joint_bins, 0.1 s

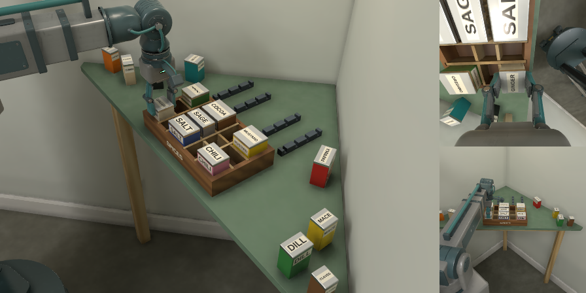R joints -33 90 43 50 0 -90 79, 516 299 76, 0 0 -100, -72 -70 0, 44. Torso joints 630. Camera 782 -543 711, -11 74 -66, 99 14 0

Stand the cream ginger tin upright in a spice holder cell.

128 128 128 128 128 128 128 178 128
